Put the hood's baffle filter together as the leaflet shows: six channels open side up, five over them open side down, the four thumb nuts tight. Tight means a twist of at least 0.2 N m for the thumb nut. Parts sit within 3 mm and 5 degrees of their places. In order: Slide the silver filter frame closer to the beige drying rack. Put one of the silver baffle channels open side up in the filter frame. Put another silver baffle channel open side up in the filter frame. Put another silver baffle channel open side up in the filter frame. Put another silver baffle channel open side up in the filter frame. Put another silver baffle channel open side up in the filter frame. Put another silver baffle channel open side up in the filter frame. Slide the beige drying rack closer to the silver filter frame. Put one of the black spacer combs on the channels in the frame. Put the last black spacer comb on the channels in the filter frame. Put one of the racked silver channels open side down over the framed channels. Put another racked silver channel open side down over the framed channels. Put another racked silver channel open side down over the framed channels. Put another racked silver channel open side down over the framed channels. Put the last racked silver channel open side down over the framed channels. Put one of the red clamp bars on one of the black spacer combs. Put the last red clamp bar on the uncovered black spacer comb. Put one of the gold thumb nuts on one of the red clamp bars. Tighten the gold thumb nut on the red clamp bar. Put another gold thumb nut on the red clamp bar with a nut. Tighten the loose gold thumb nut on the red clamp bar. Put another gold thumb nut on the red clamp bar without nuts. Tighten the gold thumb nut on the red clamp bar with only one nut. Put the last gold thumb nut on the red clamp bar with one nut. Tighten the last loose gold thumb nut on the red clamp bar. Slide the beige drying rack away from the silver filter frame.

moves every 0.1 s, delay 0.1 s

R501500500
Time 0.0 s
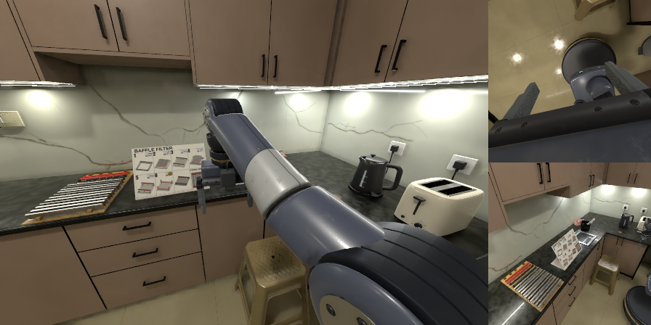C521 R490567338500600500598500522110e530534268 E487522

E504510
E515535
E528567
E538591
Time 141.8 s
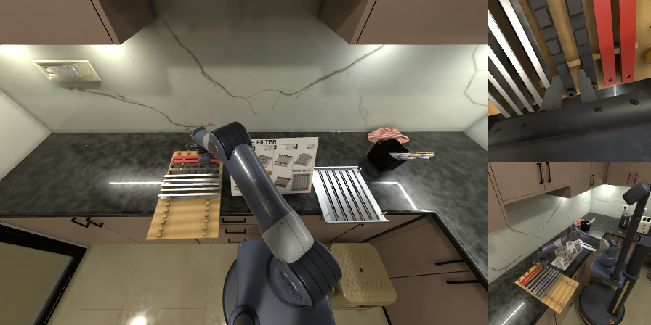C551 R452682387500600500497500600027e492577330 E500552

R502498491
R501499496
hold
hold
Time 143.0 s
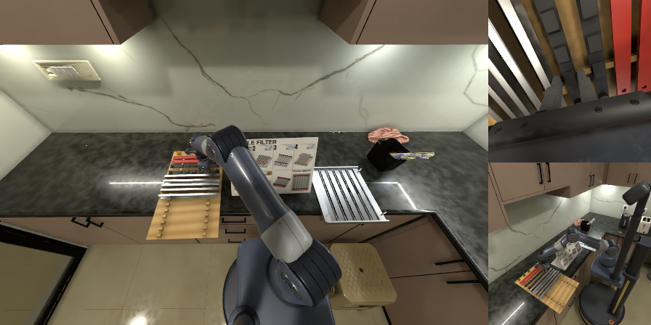C551 R450689385500600500497500600027e490580330 E500552

hold
hold
hold
R501497499
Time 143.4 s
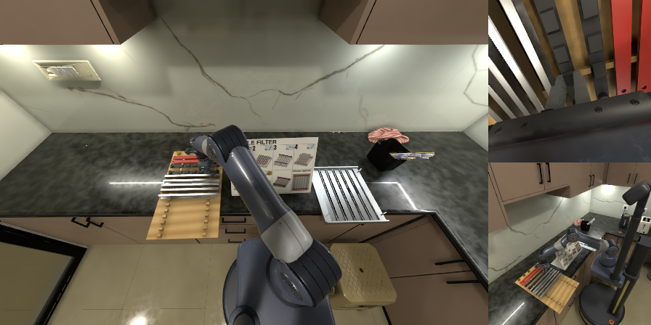C551 R450689385500600500496500600015e490580330 E500552

R501490499
R501482499
R501480499
R501483499
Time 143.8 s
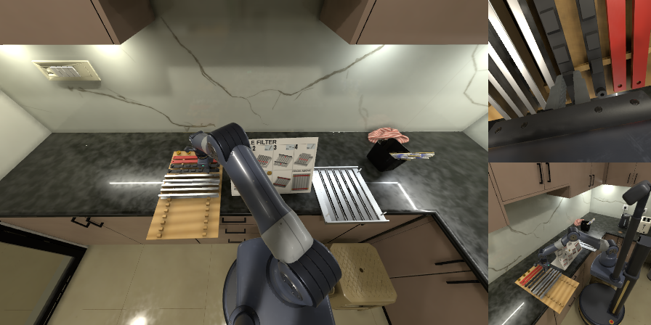C551 R450684384500600500496500600015e491577329 E500552

R500489500
hold
hold
hold
R500495488
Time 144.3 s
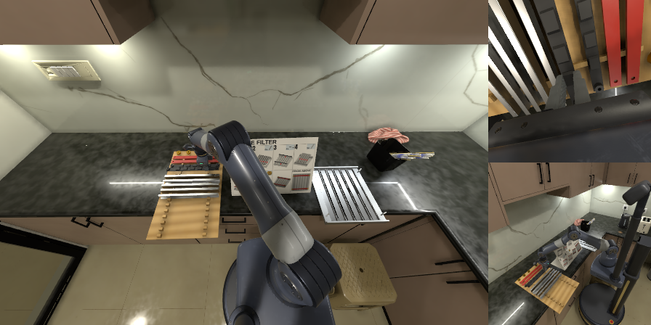C551 R450681385500600500496500600015e491575328 E500552

R498490476
R498484462
R501481452
R506479449
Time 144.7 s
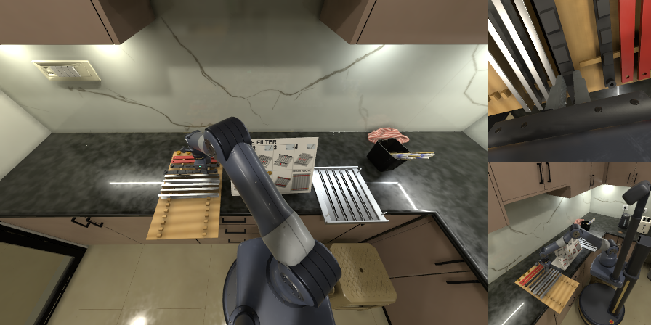C551 R449678375500600500496500600015e491567322 E500552

R513479449
R523480454
R532482459
R540484466
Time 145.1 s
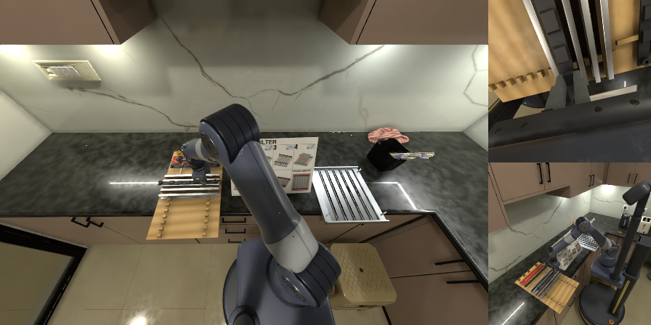C551 R454669354500600501496499600015e496551309 E500552

R545486474
R549489481500501499500
R551490486
R554492490
